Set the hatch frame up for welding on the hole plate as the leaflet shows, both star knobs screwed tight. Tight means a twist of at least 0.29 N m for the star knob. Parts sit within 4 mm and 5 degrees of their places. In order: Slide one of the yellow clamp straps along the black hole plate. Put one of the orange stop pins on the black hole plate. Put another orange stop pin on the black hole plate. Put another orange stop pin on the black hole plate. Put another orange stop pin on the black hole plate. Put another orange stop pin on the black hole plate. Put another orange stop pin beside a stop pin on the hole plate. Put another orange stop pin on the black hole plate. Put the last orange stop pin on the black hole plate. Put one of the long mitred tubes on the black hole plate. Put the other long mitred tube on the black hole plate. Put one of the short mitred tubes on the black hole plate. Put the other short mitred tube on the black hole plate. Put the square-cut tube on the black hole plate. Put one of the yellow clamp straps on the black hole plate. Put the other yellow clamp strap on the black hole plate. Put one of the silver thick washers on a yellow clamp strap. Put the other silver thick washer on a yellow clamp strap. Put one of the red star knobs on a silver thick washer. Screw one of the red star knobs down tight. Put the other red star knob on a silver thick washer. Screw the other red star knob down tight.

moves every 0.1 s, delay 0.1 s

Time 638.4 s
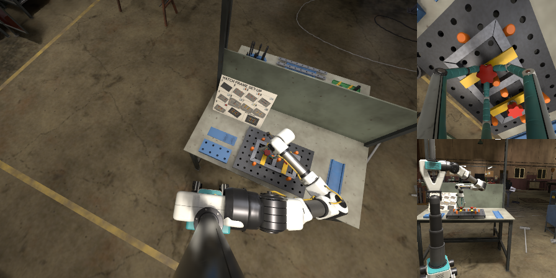C569 R600780331499600501600501499038t500475698i523512698m479513698e631699246

R499499499500507499500
R499499500500507499500
R499499500500507500500m535476483
R499499500500507500500
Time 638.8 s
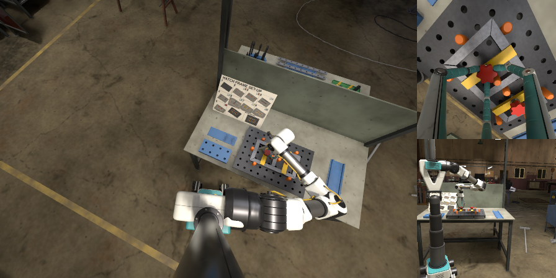C569 R600780331500600501600500493038t500475698i523512698m479514698e631700246

R499499500500507500500
hold
R499499500501504500500i458484482m535474483
R499499500501503500500
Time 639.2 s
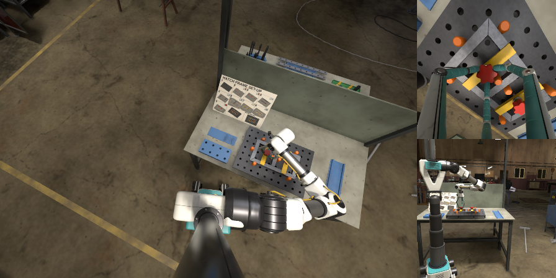C569 R600780331500600501599500487038t500475698i523511698m479514698e630701246

R499499500500503500500
R499499500500503500500
R499499500500504500500
hold
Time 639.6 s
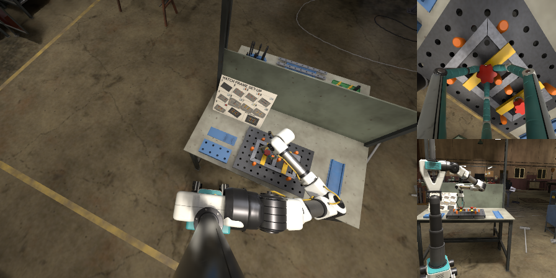C569 R600780331500600501599501485038t500475698i523512698m479513698e630701246

R499499499500503500500
R499499499500503500500i458485482m534473483
R498499499500503500500
R498499499500503500500
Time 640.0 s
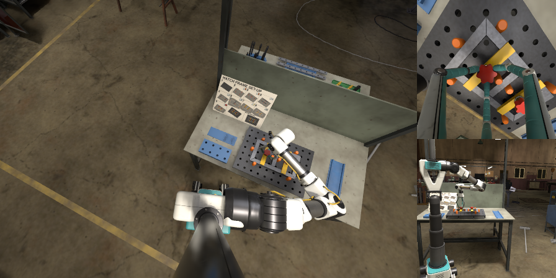C569 R600780331499600501598501482038t500475698i523512698m479513698e630701246

R498499499500503500500
R499499499500504500500
hold
R499499499500503500500
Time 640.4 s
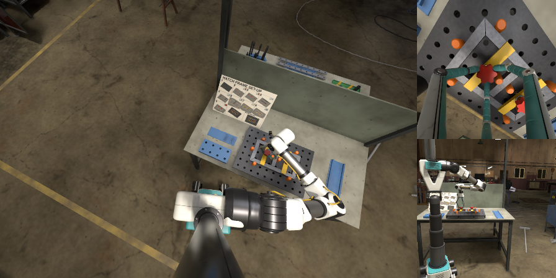C569 R600780331499600501598501479038t500475698i523512698m479513698e630701245

R499499499500503500500
R499499499500503499500t500526492i457486482m533472483
R499499499500504499500
hold
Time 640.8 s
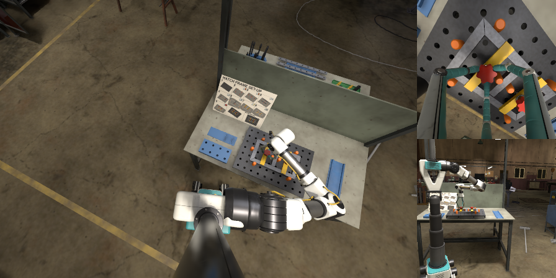C569 R600780331500600501597500477038t500475698i523512698m479513698e630701245

R499499499500504500500
hold
R499499499500503500500
R499499499500503500500
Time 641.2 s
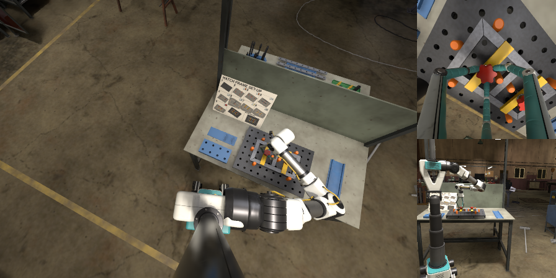C569 R600780331500600501597500475038t500475698i523512698m479513698e630702245

R499498499500504500500
hold
R499499499500504500500i456487481m533471482
hold
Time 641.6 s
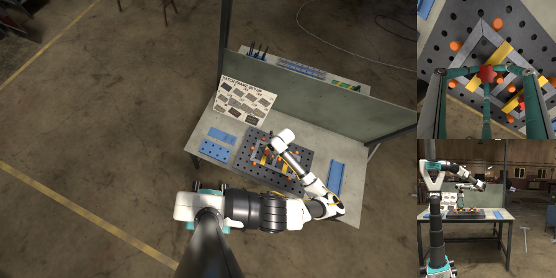C569 R600780331500600501596501473038t500475698i523512698m479513698e630702245

R499499499500504500500
hold
R499499499500504500500
hold
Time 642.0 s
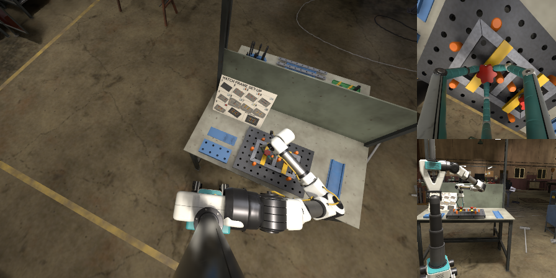C569 R600780331500600501596501471038t500475698i523512698m479513698e630702245

R499498499500504500500
hold
R499498499500504500500
hold
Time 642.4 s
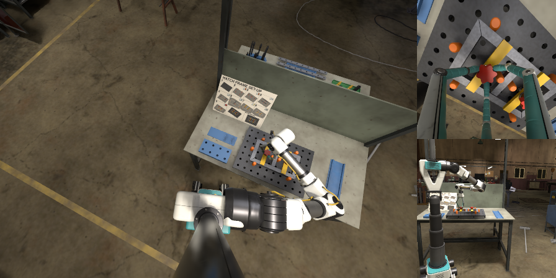C569 R600780331499600501595501469038t500475698i523512698m479513698e629702245

R499498499500504499500i456488481m532470482
hold
R499498499500504500500
R499499499500499500500
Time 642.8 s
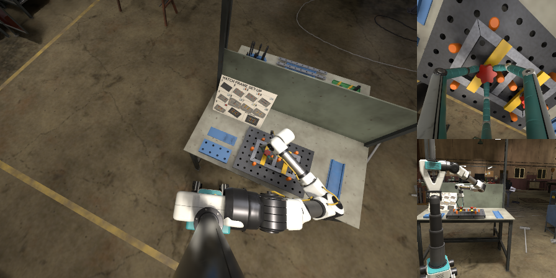C569 R600780331500600501594500467038t500475698i523512698m479513698e629703245

R499499499500499500500
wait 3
Rt500515496i476491492m519483492
Rt500501500i497499500m502498500
Rt500499500i501501500m499500500
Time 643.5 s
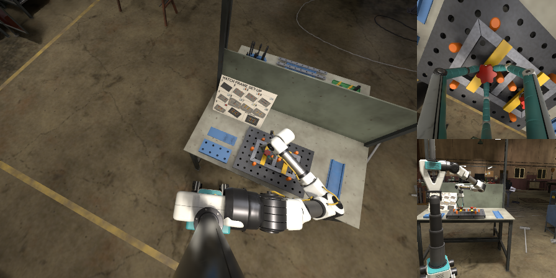C569 R600780331500600501595500469038t500474698i523512698m478513698e629702245

Rt500499500m498501500
Rt500499500i500502500m498500500
Rt500498500i501502500m498501500
Rt500491500i507506500m492504500
Rt500488501i509506501m491505501
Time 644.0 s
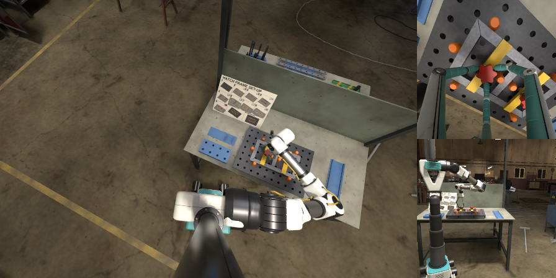C569 R600780331500600501595500468045t500471698i526514699m475514699e629702245

Rt500492501
Rm496502501
hold
Rm499501500
hold
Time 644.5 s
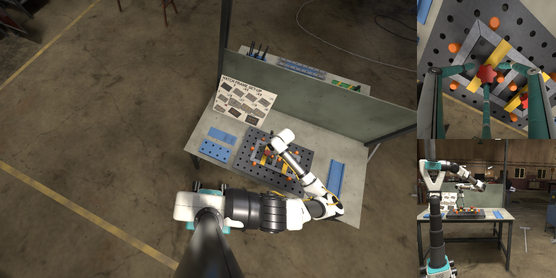C569 R600780331500600501595500467065t500461699i534519700m466520700e629702245

hold
R498492499t500497501i503502500m497502500
R498484498
R499473498t500492500i507504500m493504500
R499465497t500498500i502501500m498501500
R502459495t500494500i505503500m495503500
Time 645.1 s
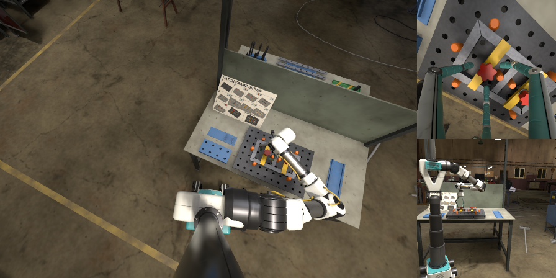C569 R600776331500600501595500467073t500457700i537522700m463522700e630701245

R506457491t500498500i502501500m498501500
R511459486t500492500i507504500m493504500
R515462482t500498500i502501500m498501500
R519467479t500494500i506503500m494503500
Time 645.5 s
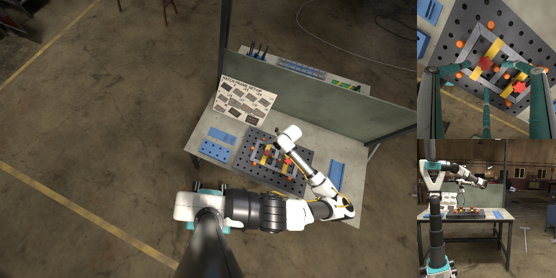C569 R602764328500600501595500467084t500451700i542524700m458524700e634693243

R520470478t500498500i502501500m498501500
R519475479t500492500i507504500m493504500e513448477
R517478481t500489500i510506500m490506500e504479475
R516482482t500498500i502501500m499501500
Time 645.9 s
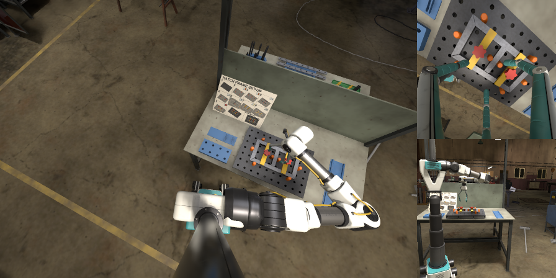C569 R609754322500600501594500467096t500445700i547527700m453527700e640675237

R524486476t500497500i503502500m497502500
R533489468t500497500i503502500m497502500
R541492461t500489500i509506500m490506500
R545493457t500498500i502501500m498501500e475534452
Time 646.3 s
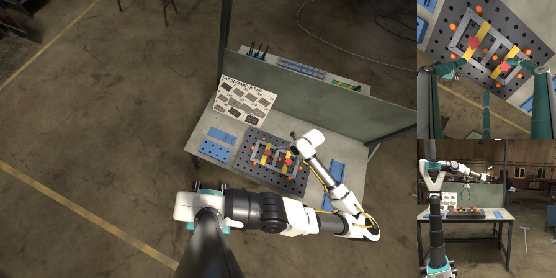C569 R617748313499600502595501468113t500437700i554531700m445532700e635685222

R547493456t500496500i504502500m496502500e479515454
R547493456t500496500i503502500m497502500e482507457
R544493456t500489500i509505500m491505500
R540494458t500497500i503502500m498501500
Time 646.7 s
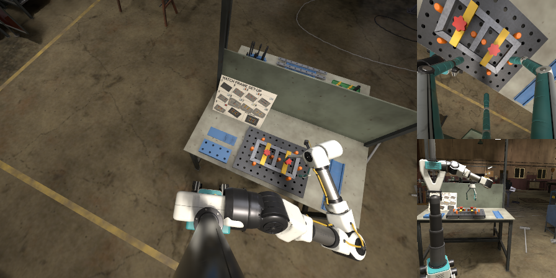C569 R631747302499600502595501468124t500431700i559534700m441534700e630690211

R535495461t500495499i505503499m495503499
R530495466t500496499i504502499m496502499
R525495472t500490500i509505500m491505500e489502483
R521495477t500499500i501501500m499501500
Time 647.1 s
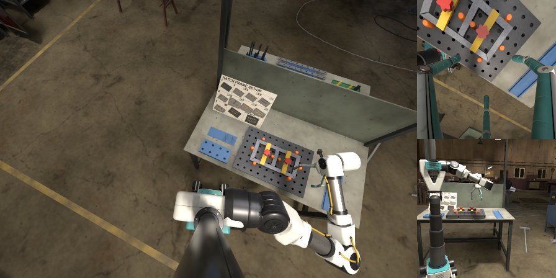C569 R643746289499600502595501467139t500424699i566538699m434538699e623693201

R517496483t500496500i504502500m497502500
R513496487t500493500i506503500m494504500
R507497492t500485500i513507500m487507500
R503497496t500487500i511507500m488507500
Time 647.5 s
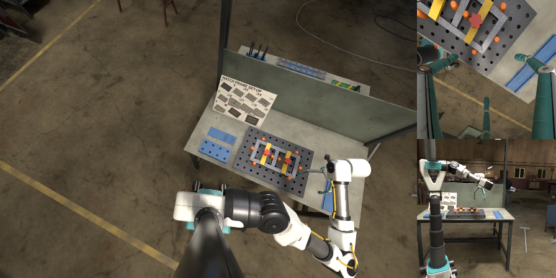C569 R650745282500600501595501467154t500416699i572542700m428542700e621694198

hold
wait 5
R499499501
hold
hold
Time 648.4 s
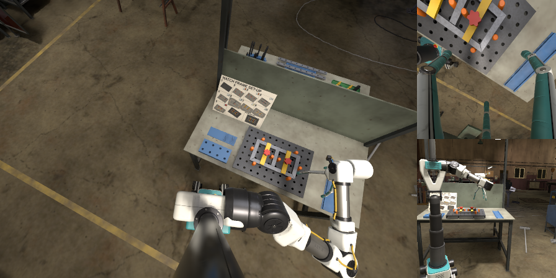C569 R651745281500600501595500467175t500403699i583549699m416548699e621694197

hold
hold
hold
hold
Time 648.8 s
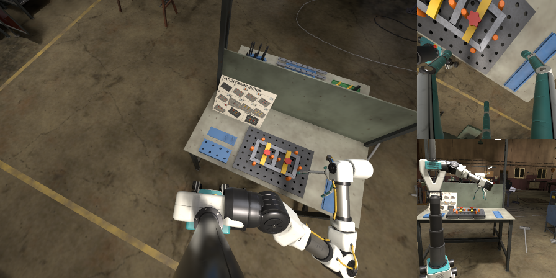C569 R651745281500600501595500467175t500403699i583549699m416548699e621694197

hold
hold
hold
hold
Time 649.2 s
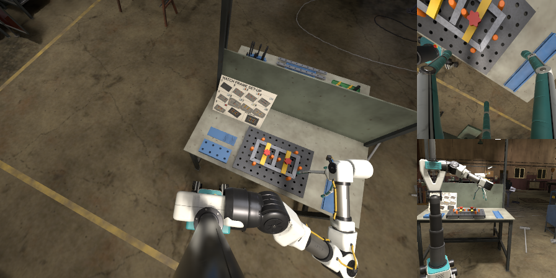C569 R651745282500600501595500467175t500403699i583549699m416548699e621694197

done
